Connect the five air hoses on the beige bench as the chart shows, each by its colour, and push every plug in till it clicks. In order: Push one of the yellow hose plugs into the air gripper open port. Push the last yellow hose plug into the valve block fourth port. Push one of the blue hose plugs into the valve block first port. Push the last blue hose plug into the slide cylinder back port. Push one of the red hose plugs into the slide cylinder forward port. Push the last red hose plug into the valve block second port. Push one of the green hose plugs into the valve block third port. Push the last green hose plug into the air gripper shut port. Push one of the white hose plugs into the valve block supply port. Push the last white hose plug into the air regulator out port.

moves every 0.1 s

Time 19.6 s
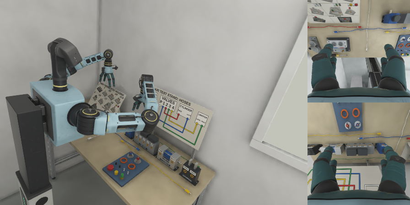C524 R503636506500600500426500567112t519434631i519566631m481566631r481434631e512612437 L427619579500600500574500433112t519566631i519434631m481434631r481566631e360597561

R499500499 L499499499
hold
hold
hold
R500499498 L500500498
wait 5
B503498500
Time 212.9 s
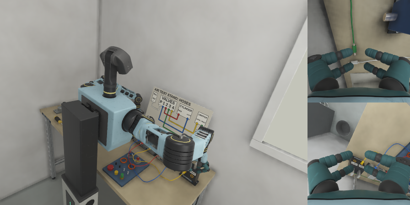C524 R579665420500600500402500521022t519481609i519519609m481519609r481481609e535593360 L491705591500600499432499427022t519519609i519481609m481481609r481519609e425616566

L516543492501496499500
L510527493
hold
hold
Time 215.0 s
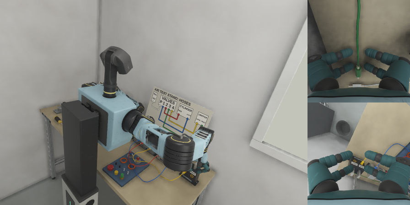C524 R579665420500600500402500521022t519481609i519519609m481519609r481481609e535592360 L497723589501600500433500425022t519519609i519481609m481481609r481519609e437628562

hold
Lt500495500i500505500
Lt500495500i500505500m500504500r500496500
Lt500495501i500505501m500504501r500496501
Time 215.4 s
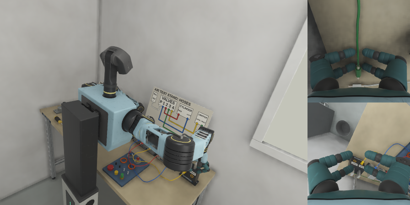C524 R579665420500600500402500521022t519481609i519519609m481519609r481481609e536593360 L497723589501600500433500425011t519513609i519487609m481486608r481514608e437628562

Lt500495501m500504501r500496501
Lt500495500i500505500m500504500r500496500
Lt500495500i500505500m500505500r500495500
Lt500495500i500505500m500505500r500495500
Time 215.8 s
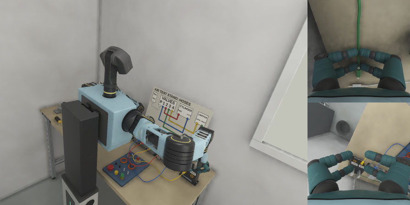C524 R579665420500600500402500521022t519481609i519519609m481519609r481481609e536593360 L497723589501600500433500425000t519507609i519492609m481491609r481509609e437628562

Lt500495500i500505500m500505500r500495500
L499499500t500500499i500501499m500505500r500495500
L499496500t500498498i500502498m500502498r500498498
L499493500t500496497i500505496m500504496r500496496
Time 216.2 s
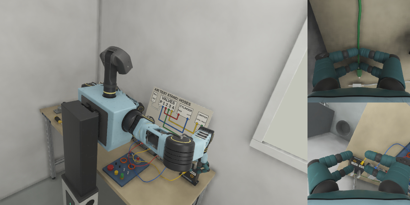C524 R579665420500600500402500521022t519481609i519519609m481519609r481481609e536593360 L497722589501600500433500425000t519507610i519492610m481492611r481508611e437628562

L499489500t500495497i500506496m500505495r500495495
L498486499
L498486499m500505497r500495497
L498486499t500497498i500504497m500503498r500497498
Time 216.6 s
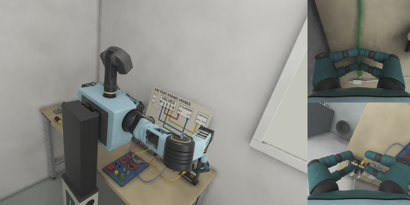C524 R579665420500600500402500521022t519481609i519519609m481519609r481481609e535592360 L497719589501600500433500425000t519506610i519492610m481493609r481508609e435626563

L499487500
L499489500
hold
hold
